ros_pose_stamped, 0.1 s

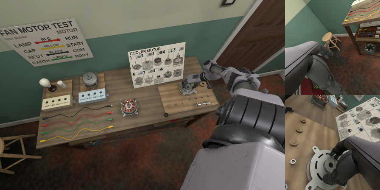R 158 -658 54, -1 0 -100, 94 34 0, 54, tips 15 12 124, 24 81 125, 5 81 125, -11 40 66, -27 38 59. L 265 414 198, 0 0 -100, -99 -14 0, 96, tips 15 12 123, 26 -105 124, 5 -106 125, -16 -106 122, -40 -102 103. Base. Head -57 65. Camera 193 -51 953, 23 -35 -91, -84 -54 0
right_pose: {position: {x: 0.1577, y: -0.6582, z: 0.0541}, orientation: {x: -0.573, y: -0.819, z: 0.000, w: 0.003}}
right_gripper: {position: 0.0541}
right_thumb: {thumb_x: 0.0150, thumb_y: 0.0122, thumb_z: 0.1244}
right_index: {index_x: 0.0236, index_y: 0.0814, index_z: 0.1255}
right_middle: {middle_x: 0.0050, middle_y: 0.0813, middle_z: 0.1252}
right_ring: {ring_x: -0.0113, ring_y: 0.0402, ring_z: 0.0656}
right_little: {little_x: -0.0271, little_y: 0.0376, little_z: 0.0591}
left_pose: {position: {x: 0.2653, y: 0.4143, z: 0.1976}, orientation: {x: 0.755, y: -0.656, z: -0.002, w: 0.001}}
left_gripper: {position: 0.0960}
left_thumb: {thumb_x: 0.0150, thumb_y: 0.0120, thumb_z: 0.1231}
left_index: {index_x: 0.0259, index_y: -0.1055, index_z: 0.1244}
left_middle: {middle_x: 0.0050, middle_y: -0.1062, middle_z: 0.1253}
left_ring: {ring_x: -0.0161, ring_y: -0.1063, ring_z: 0.1217}
left_little: {little_x: -0.0397, little_y: -0.1020, little_z: 0.1032}
base: {forward: 0.0000, left: 0.0000, turn_left: 0.000}
head: {pan: -0.995, tilt: 1.134}

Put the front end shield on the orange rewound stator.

right_pose: {position: {x: 0.1585, y: -0.6577, z: 0.0491}, orientation: {x: -0.574, y: -0.819, z: 0.002, w: 0.003}}
right_gripper: {position: 0.0543}
right_thumb: {thumb_x: 0.0151, thumb_y: 0.0121, thumb_z: 0.1244}
right_index: {index_x: 0.0240, index_y: 0.0816, index_z: 0.1255}
right_middle: {middle_x: 0.0050, middle_y: 0.0815, middle_z: 0.1252}
right_ring: {ring_x: -0.0115, ring_y: 0.0399, ring_z: 0.0655}
right_little: {little_x: -0.0274, little_y: 0.0379, little_z: 0.0588}
left_pose: {position: {x: 0.2654, y: 0.4142, z: 0.1975}, orientation: {x: 0.755, y: -0.656, z: -0.001, w: 0.001}}
left_thumb: {thumb_x: 0.0150, thumb_y: 0.0119, thumb_z: 0.1231}
left_index: {index_x: 0.0259, index_y: -0.1054, index_z: 0.1244}
base: {forward: 0.0001, left: 0.0002, turn_left: 0.000}
